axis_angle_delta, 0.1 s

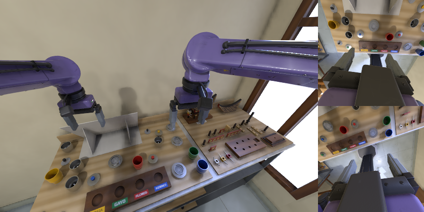R 393 -160 454, 0 0 -100, 0 -100 0, 94. L 497 206 400, 0 0 -100, 0 -100 0, 94. Base. Camera 137 -15 716, 80 -14 -58, -18 -98 0

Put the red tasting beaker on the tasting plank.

right position: 0.0 -0.1 0.0; rotation: 0.37 -0.92 -0.09 0.1
left position: 0.0 0.0 0.0; rotation: 0.96 -0.20 -0.21 0.1
base: 0.0 0.0 4.3
